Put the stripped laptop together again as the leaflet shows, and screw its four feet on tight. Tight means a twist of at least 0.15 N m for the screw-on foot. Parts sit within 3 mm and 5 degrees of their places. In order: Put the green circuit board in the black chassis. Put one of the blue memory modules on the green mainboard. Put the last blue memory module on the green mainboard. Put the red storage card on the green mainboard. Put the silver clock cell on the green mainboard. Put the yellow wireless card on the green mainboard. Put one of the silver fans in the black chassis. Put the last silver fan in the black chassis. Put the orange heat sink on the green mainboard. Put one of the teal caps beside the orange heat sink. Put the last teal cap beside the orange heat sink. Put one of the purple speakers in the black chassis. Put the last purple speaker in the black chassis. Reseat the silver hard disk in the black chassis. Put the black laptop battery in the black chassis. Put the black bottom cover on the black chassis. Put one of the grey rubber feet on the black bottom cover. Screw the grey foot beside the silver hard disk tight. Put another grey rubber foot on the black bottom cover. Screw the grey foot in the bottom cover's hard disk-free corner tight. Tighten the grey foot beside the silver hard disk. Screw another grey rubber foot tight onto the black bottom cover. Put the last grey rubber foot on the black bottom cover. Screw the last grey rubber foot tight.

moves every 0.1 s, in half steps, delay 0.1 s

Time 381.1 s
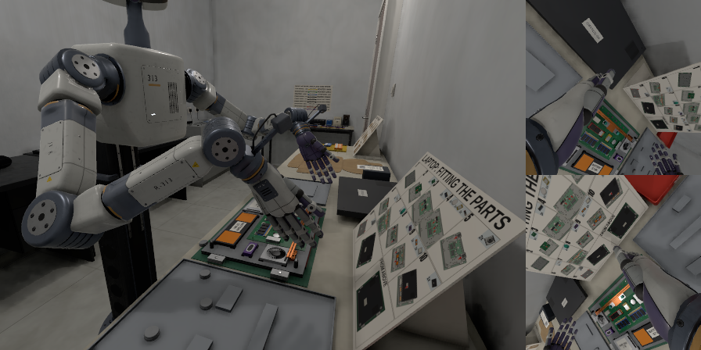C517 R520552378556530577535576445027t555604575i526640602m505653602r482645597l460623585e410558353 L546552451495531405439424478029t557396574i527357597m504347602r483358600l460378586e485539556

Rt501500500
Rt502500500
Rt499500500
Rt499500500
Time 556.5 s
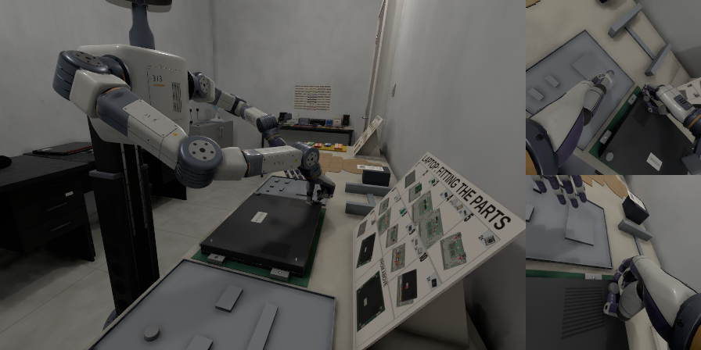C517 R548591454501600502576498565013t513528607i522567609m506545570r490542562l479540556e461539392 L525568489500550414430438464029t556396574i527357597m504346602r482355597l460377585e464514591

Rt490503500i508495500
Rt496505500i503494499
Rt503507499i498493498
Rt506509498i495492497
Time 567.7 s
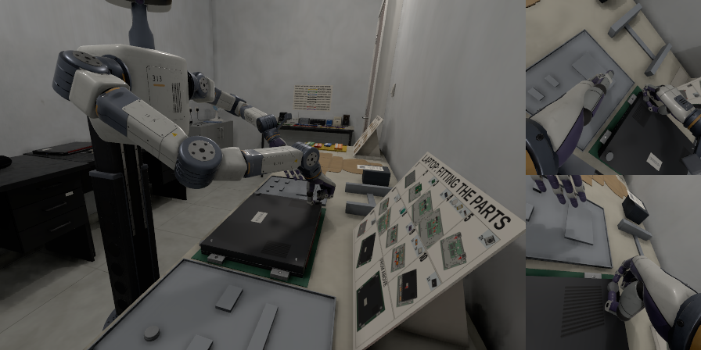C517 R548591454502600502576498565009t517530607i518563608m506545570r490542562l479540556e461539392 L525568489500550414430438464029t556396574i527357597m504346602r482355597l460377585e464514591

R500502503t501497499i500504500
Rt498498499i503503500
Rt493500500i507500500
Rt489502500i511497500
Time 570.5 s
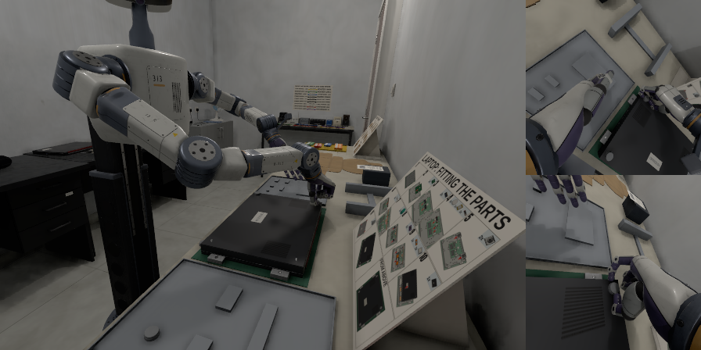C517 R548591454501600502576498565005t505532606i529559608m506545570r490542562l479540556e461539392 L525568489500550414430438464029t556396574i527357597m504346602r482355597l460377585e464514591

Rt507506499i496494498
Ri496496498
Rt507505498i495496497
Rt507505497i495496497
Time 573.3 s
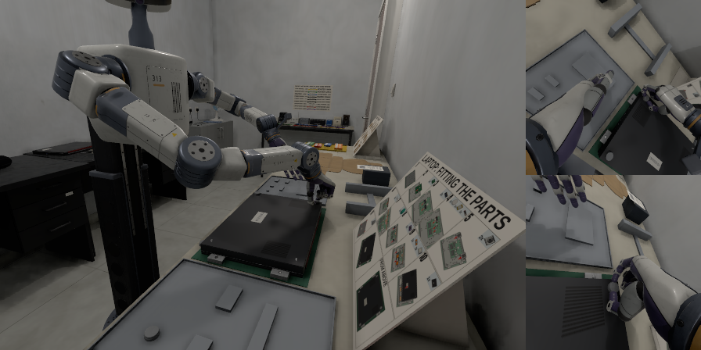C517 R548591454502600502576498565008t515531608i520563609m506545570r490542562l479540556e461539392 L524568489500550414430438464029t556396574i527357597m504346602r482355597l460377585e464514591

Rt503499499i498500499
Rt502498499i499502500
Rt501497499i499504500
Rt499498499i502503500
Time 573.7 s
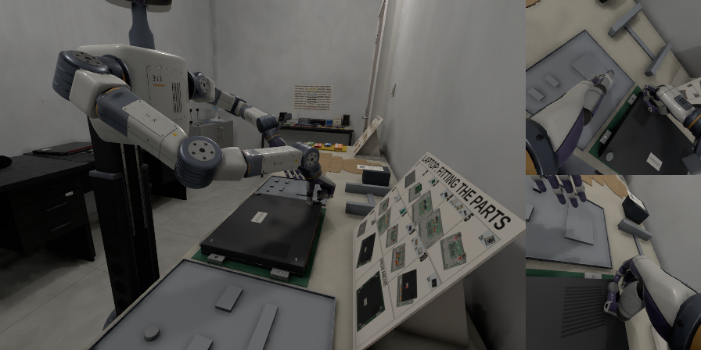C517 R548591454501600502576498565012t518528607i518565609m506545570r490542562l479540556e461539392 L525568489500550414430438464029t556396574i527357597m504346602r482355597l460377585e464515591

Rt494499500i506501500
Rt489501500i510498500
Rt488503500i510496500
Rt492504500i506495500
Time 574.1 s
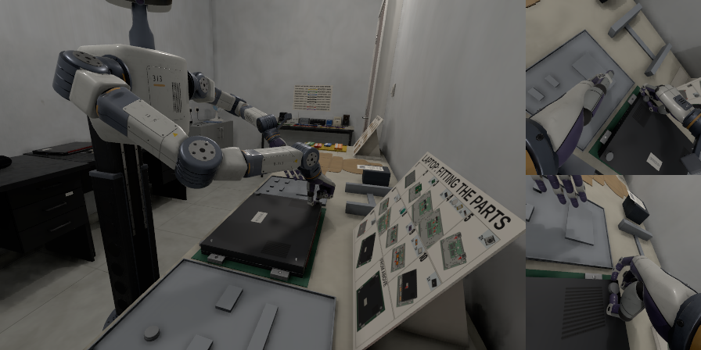C517 R548591454501600502576498565011t507528607i528565609m506545570r490542562l479540556e461539392 L525568489500550414430438464029t556396574i527357597m504346602r482355597l460377585e464514591

Rt499506500i501494499
Rt504508499i496492498
Rt506509498i495492497
Rt506506498
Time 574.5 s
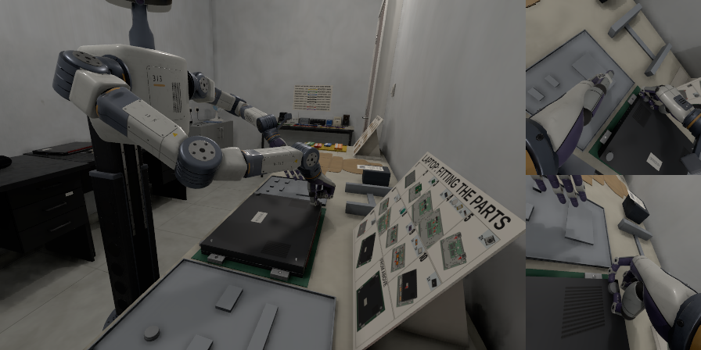C517 R548591454501600502576498565003t506533607i528558608m506545570r490542562l479540556e461539392 L525568489500550414430438464029t556396574i527357597m504346602r482355597l460377585e464514591

Rt507505498i497495498
Ri496496497
Rt508505497i495496497
Rt508505497i494496497
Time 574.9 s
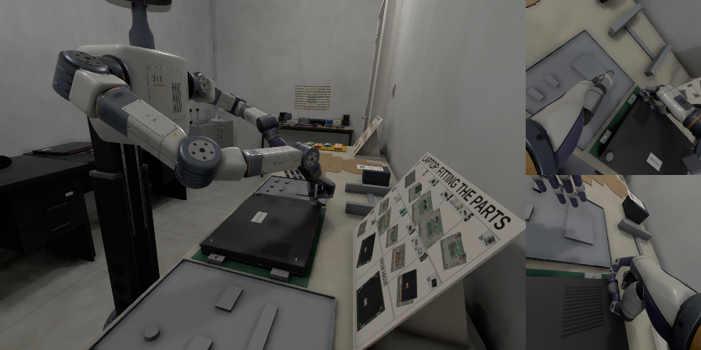C517 R548591454502600502576498565005t508533608i526560609m506545570r490542562l479540556e461539392 L525568489500550414430438464029t556396574i527357597m504346602r482355597l460377585e464514591

Rt509505496
Rt508505496i496494496
Rt507505496i497493496
hold
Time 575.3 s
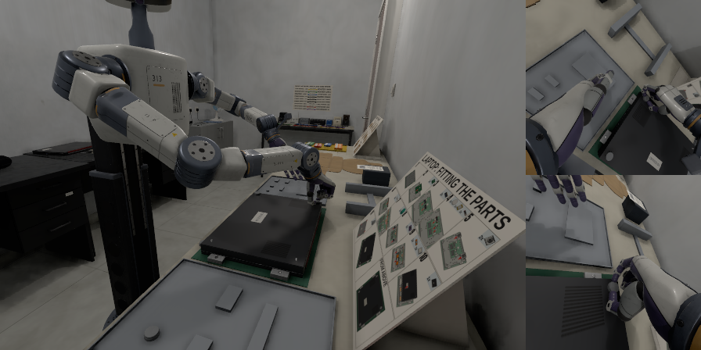C517 R548591454502600502576498565008t516531607i520563609m506545570r490542562l479540556e461539392 L525568489500550414430438464029t556396574i527357597m504346602r482355597l460377585e464514591

Rt502498499i498501499
Rt501497499i499504499
Rt500497499
Rt496499500i504502500
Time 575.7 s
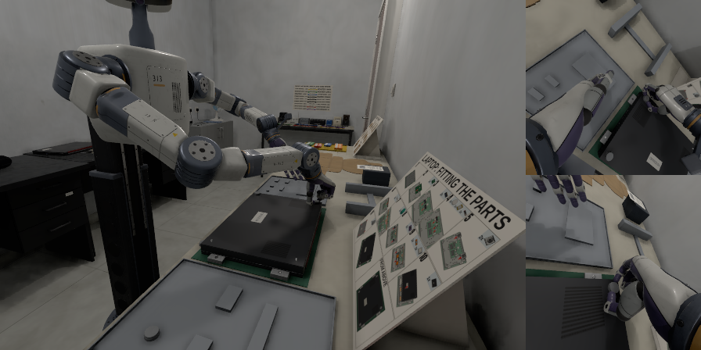C517 R548591454501600502576498565013t517528607i518566608m506545570r490542562l479540556e461539392 L525568489500550414430438464029t556396574i527357597m504346602r482355597l460377585e464515591

Rt491501500i509499500
Rt488502500i511496500
Rt491503500i508495500
Rt497505500i503494500
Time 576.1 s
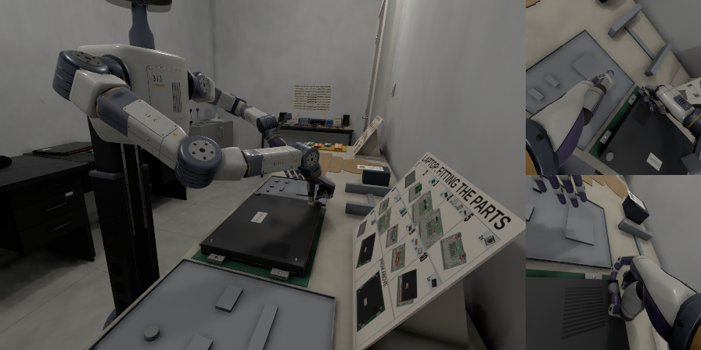C517 R548591454501600502576498565010t505529607i529563608m506545570r490542562l479540556e461539392 L525568489500550414430438464029t556396574i527357597m504346602r482355597l460377585e464514591

Rt503507499i498493498
Rt505509498i495492497
Rt506507499
Rt506506498
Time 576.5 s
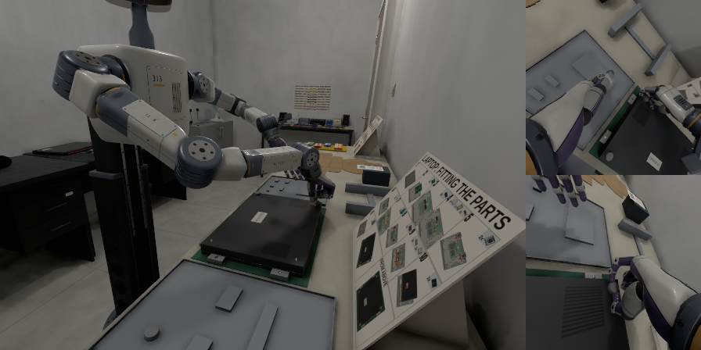C517 R548591454502600502576498565003t506533607i528558608m506545570r490542562l479540556e461539392 L525568489500550414430438464029t556396574i527357597m504346602r482355597l460377585e464514591

Rt507505498i496496498
Rt507505497i495496497
Rt508505497i495496497
Rt508505497i495495497
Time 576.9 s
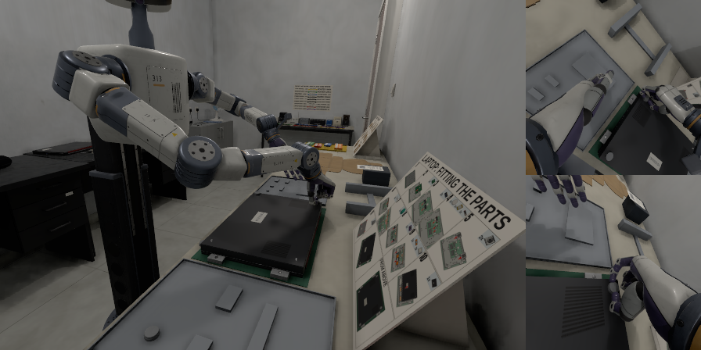C517 R547591454502600502576498565006t510532608i525561609m506545570r490542562l479540556e461539392 L524568489500550414430438464029t556396574i527357597m504346602r482355597l460377585e464514591

Rt508505496i496494497
Rt507505496i496493496
hold
Rt502499499i498500499
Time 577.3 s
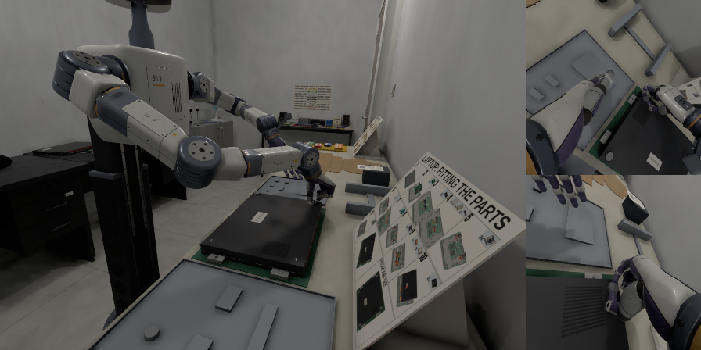C517 R548591454502600502576498565008t517530608i518563609m506545570r490542562l479540556e461539392 L525568489500550414430438464029t556396574i527357597m504346602r482355597l460377585e464514591

Rt501498499i499503500
Rt501497499i500504500
Rt498498499i502503500
Rt493500500i507501500
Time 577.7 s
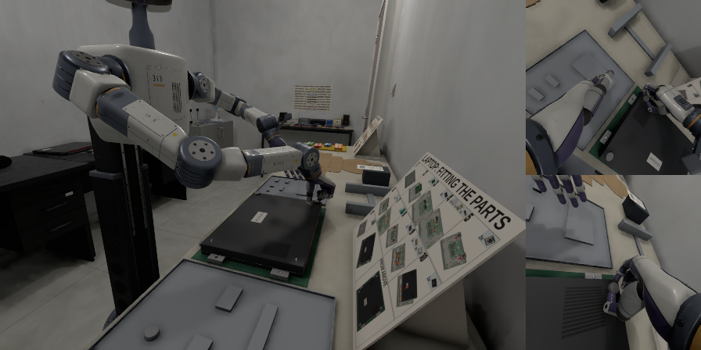C517 R548591454501600502576498565013t517527607i518567609m506545570r490542562l479540556e461539392 L525568489500550414430438464029t556396574i527357597m504346602r482355597l460377585e464515591

Rt489502500i511497500
Rt488503500i510496500
Rt494504500i505495500
Rt500506499i499493498
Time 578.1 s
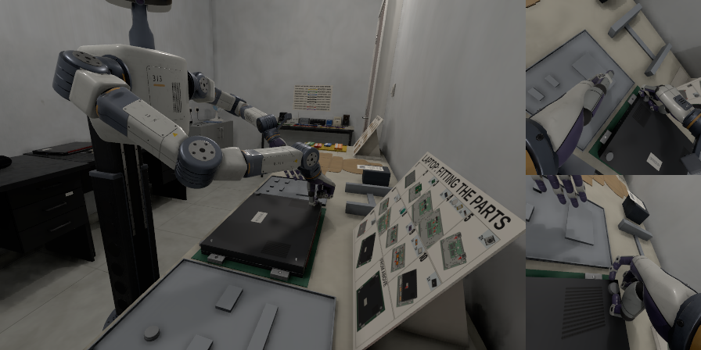C517 R548591454501600502576498565009t504530607i530563609m506545570r490542562l479540556e461539392 L525568489500550414430438464029t556396574i527357597m504346602r482355597l460377585e464514591

Rt505508498i496491497
Rt506509498i495492497
Rt506506499i496495499
Rt507505498i496496498
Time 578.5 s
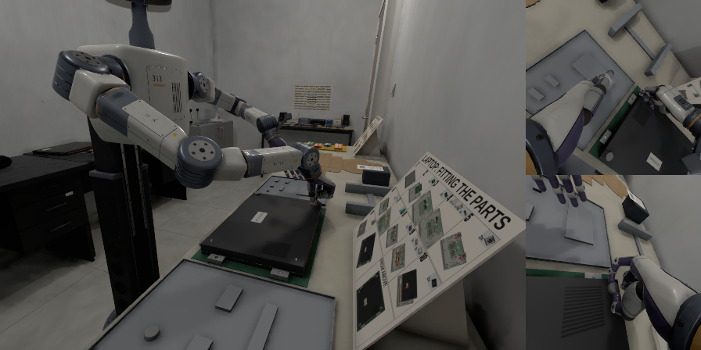C517 R548591454502600502576498565003t506533607i528558608m506545570r490542562l479540556e461539392 L525568489500550414430438464029t556396574i527357597m504346602r482355597l460377585e464514591

Ri496496497
Rt508505497i496496497
Rt508505497i495495497
Rt509505496i495495496
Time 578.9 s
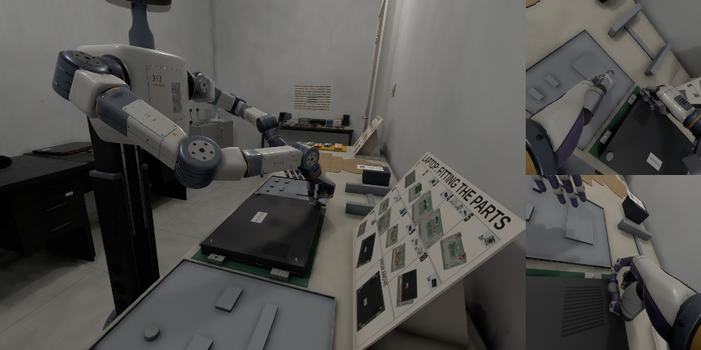C517 R548591454502600502576498565006t511532608i524562609m506545570r490542562l479540556e461539392 L524568489500550414430438464029t556396574i527357597m504346602r482355597l460377585e464514591

R500504503i495494496
Rt506505496
Ri498493497
Rt502498499i499501499
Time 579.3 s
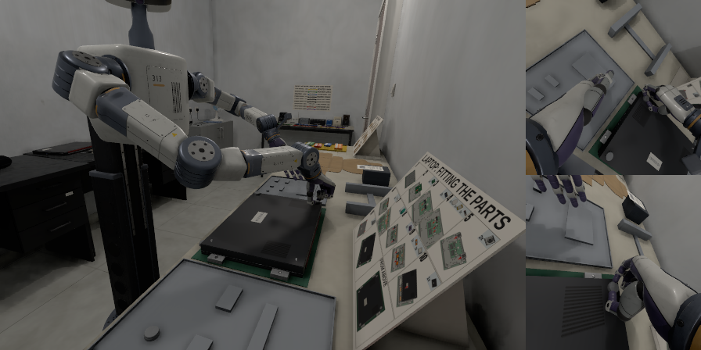C517 R548591454502600502576498565009t516531607i518563609m506545570r490542562l479540556e460539392 L524568489500550414430438464029t556396574i527357597m504346602r482355597l460377585e464514591

Rt502497499i500504500
Rt500497499i501504500
Rt495499500i505502500
Rt490501500i509498500
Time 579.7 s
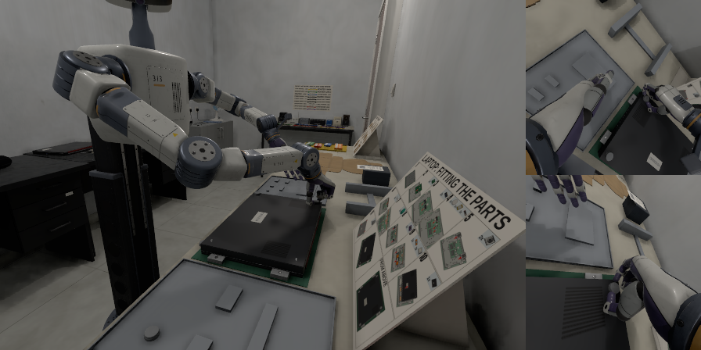C517 R548592454501600502576498565014t516527606i520567608m506545570r490542562l479540556e461540392 L525568489500550414430438464029t556396574i527357597m504346602r482355597l460377585e464515591

Rt488502500i511496500
Rt491503500i507495500
Rt498505500i502494499
Rt504508499i497492498
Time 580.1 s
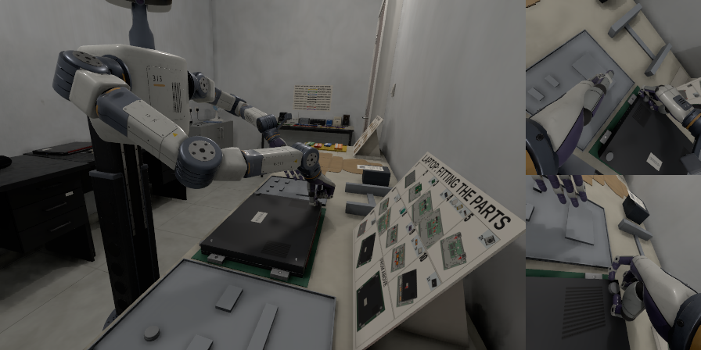C517 R548592454501600502576498565007t504531607i530561608m506545570r490542562l479540556e461540392 L525568489500550414430438464029t556396574i527357597m504346602r482355597l460377585e464514591

Rt506509498i495492497
Rt506507498
Rt506506498i496496498
Rt507505498i496496498
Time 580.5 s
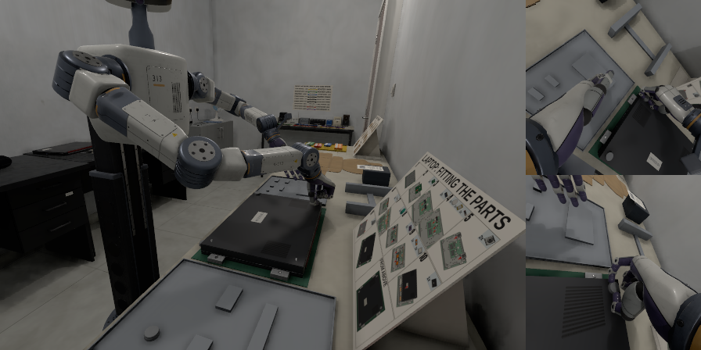C517 R547592454502600502576498565004t507533607i528559608m506545570r490542562l479540556e460540392 L525568489500550414430438464029t556396574i527357597m504346602r482355597l460377585e464514591

Rt507505497i495496497
Rt508505497i495496497
Rt508505497i495495497
Rt508505496i495494496
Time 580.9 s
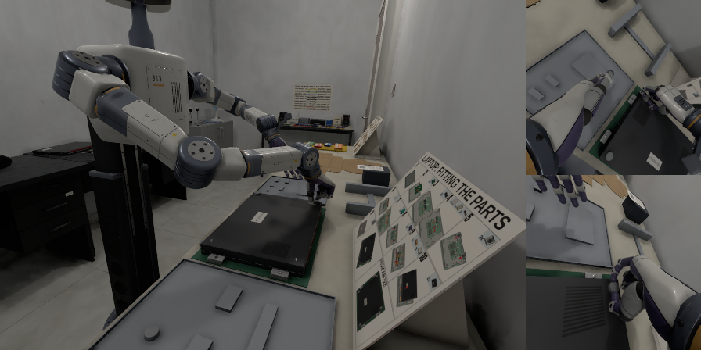C517 R547591454502600502576498565007t512532608i523562609m506545570r490542562l479540556e460540392 L524568489500550414430438464029t556396574i527357597m504346602r482355597l460377585e464514591

Rt507505496
hold
Rt502499499i499500499
Rt501497499i499503499
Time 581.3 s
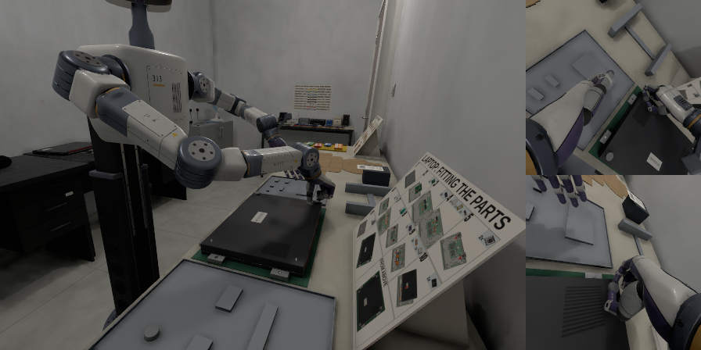C517 R548591454502600502576498565009t517530607i518563608m506545570r490542562l479540556e460540392 L525568489500550414430438464029t556396574i527357597m504346602r482355597l460377585e464514591

Rt500497499i499504500
Rt497498499i503503500
Rt492500500i508500500
Rt488502500i511497500
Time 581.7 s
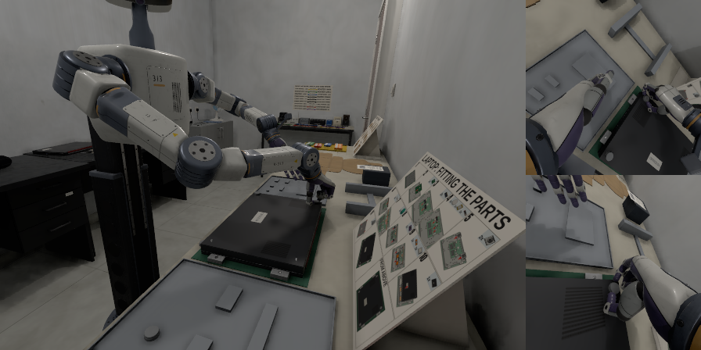C517 R548592454501600502576498565014t514527606i522567608m506545570r490542562l479540556e461540392 L525568489500550414430438464029t556396574i527357597m504346602r482355597l460377585e464514591

Rt489503500i509496500
Rt495504500i504495500
Rt502507500i499493499
Rt505509499i495491498
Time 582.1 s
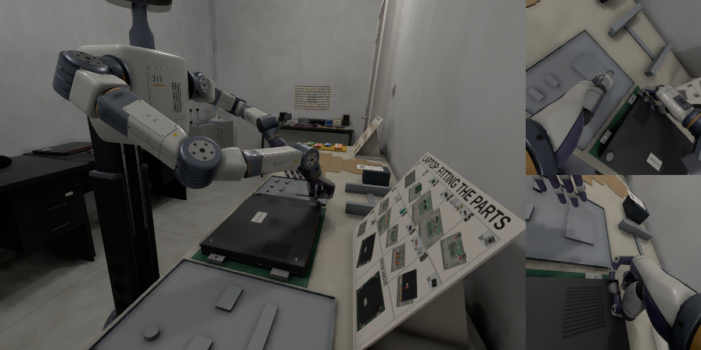C517 R548592454501600502576498565006t505532607i530561608m506545570r490542562l479540556e461540392 L525568489500550414430438464029t556396574i527357597m504346602r482355597l460377585e464514591

Rt507507499i495493498
hold
Rt507505497
Rt507505497i496496497
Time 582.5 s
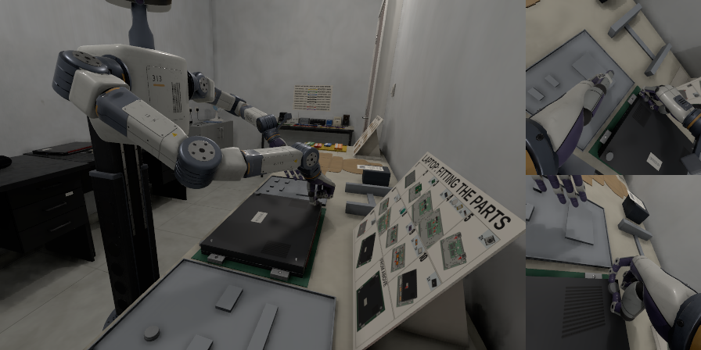C517 R548591454502600502576498565004t507532608i527559609m506545570r490542562l479540556e461539392 L525568489500550414430438464029t556396574i527357597m504346602r482355597l460377585e464514591

Rt508505497i495496497
Rt508505497i494495497
Rt508505496i495494496
Rt507505496i496493496
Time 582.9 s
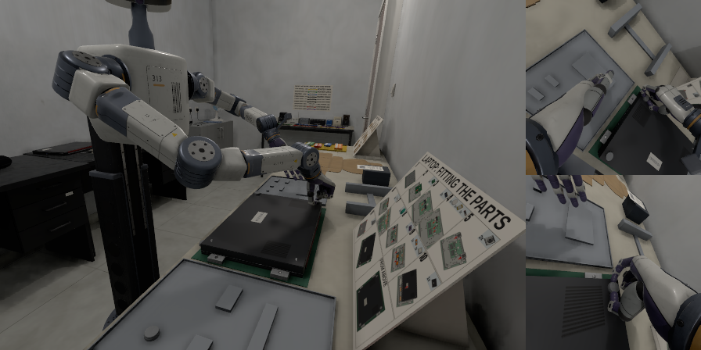C517 R547591454502600502576498565007t514532608i521563609m506545570r490542562l479540556e460540392 L524568489500550414430438464029t556396574i527357597m504346602r482355597l460377585e464514591

Rt506506496i498493496
Rt502499499i498499499
Rt501498499i499502499
Rt501497499i500504499
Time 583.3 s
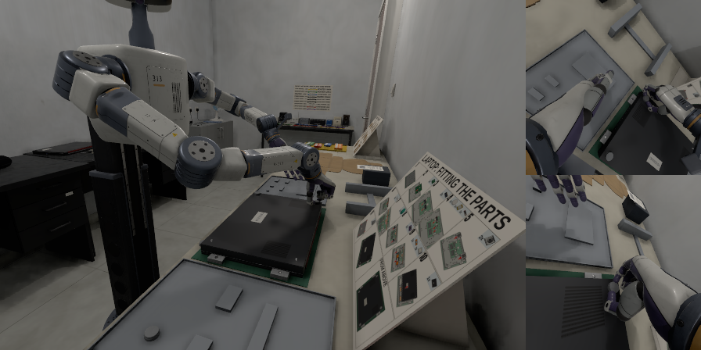C517 R548592454502600502576498565010t517529607i517564609m506545570r490542562l479540556e461540392 L525568489500550414430438464029t556396574i527357597m504346602r482355597l460377585e464515591

Rt499498500i502503500
Rt494499500i506501500
Rt489501500i510498500
Rt488503500i511496500
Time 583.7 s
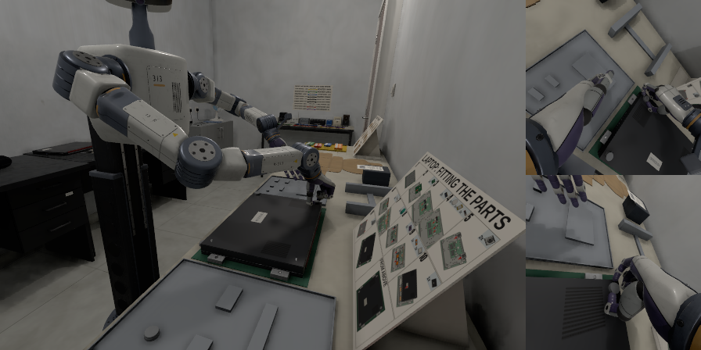C517 R548592454501600502576498565013t511527607i524566608m506545570r490542562l479540556e461540392 L525568489500550414430438464029t556396574i527357597m504346602r482355597l460377585e464514591

Rt493504500i507495500
Rt499506499i500494499
Rt505508499i496492498
Rt506509498i495491497
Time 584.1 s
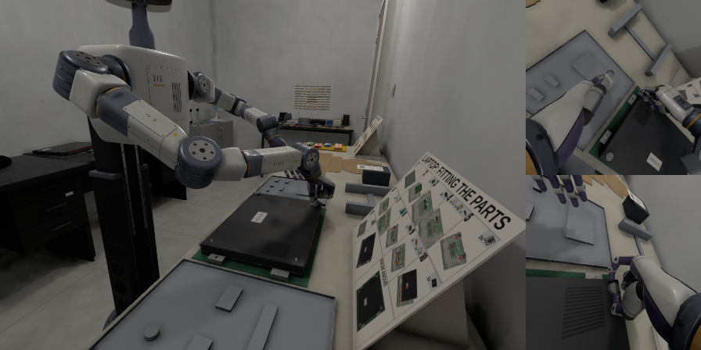C517 R548592454501600502576498565004t506533607i528559607m506545570r490542562l479540556e461540392 L525568489500550414430438464029t556396574i527357597m504346602r482355597l460377585e464514591

Rt506506498i496495498
Rt506505498
Rt507505497i496496497
Rt508505497i496496497
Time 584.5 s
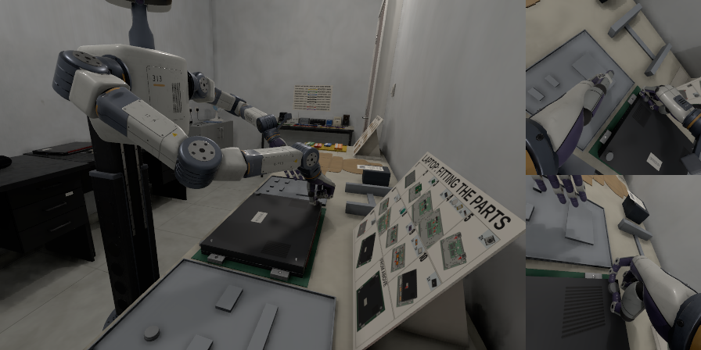C517 R547591454502600502576498565004t508533607i527560609m506545570r490542562l479540556e460540392 L525568489500550414430438464029t556396574i527357597m504346602r482355597l460377585e464514591

Rt508505497i495495497
Rt508505497i494495497
Rt507505496
Rt506505496i496493496
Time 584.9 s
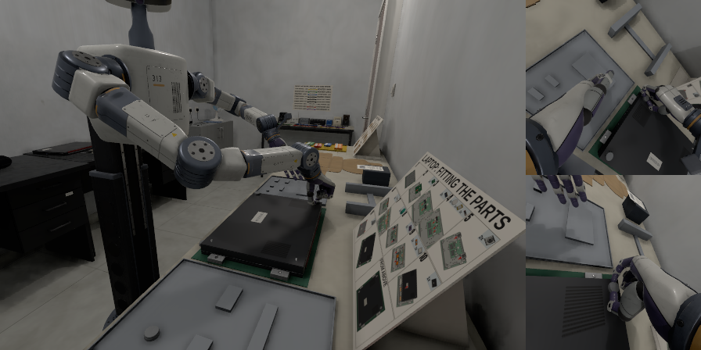C517 R547591454502600502576498565008t514531608i520563609m506545570r490542562l479540556e460540392 L524568489500550414430438464029t556396574i527357597m504346602r482355597l460377585e464514591

Rt505506496
Rt502498499i499501499
Rt501497499i500504499
Rt500497499i501504500
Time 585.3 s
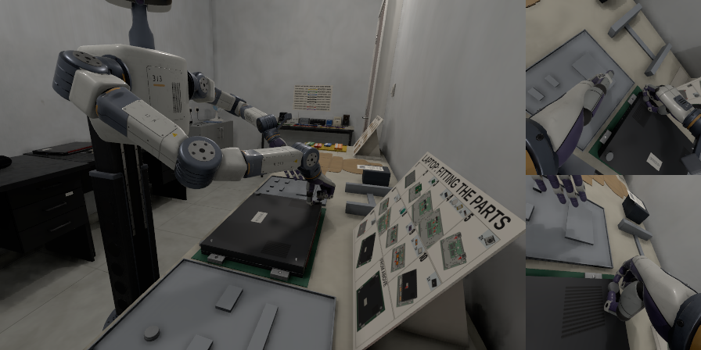C517 R548592454502600502576498565011t517529607i518565608m506545570r490542562l479540556e461540392 L525568489500550414430438464029t556396574i527357597m504346602r482355597l460377585e464515591

Rt496499500i504502500
Rt491501500i509499500
Rt488502500i511496500
Rt490503500i508495500
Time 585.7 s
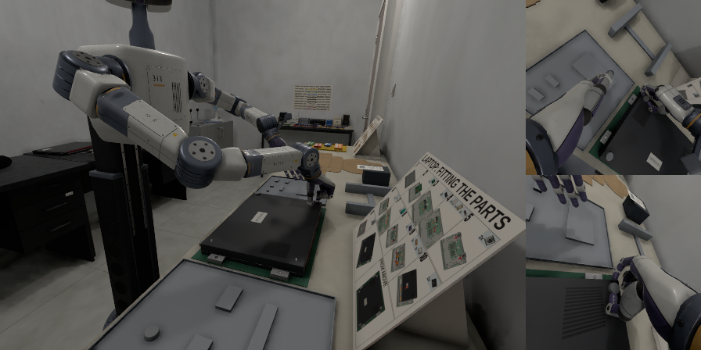C517 R548592454501600502576498565012t509528607i527565608m506545570r490542562l479540556e461540392 L525568489500550414430438464029t556396574i527357597m504346602r482355597l460377585e464514591

Rt497505500i503494500
Rt503507499i498493498
Rt506509498i495492497
Rt506507499
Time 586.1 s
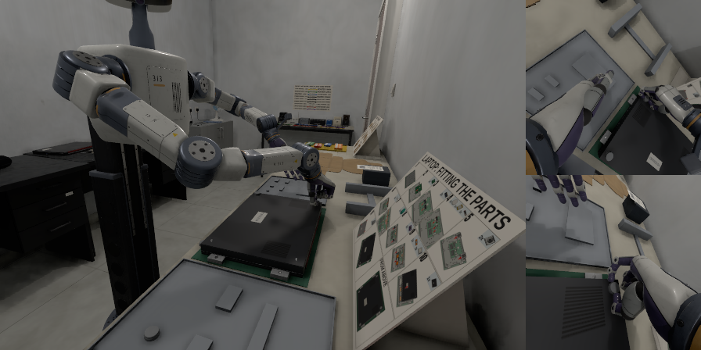C517 R548592454501600502576498565004t506533607i528558607m506545570r490542562l479540556e460540392 L525568489500550414430438464029t556396574i527357597m504346602r482355597l460377585e464514591

Rt506506498i496495498
Rt507505498i496496498
Rt507505497i495496497
Rt508505497i495496497
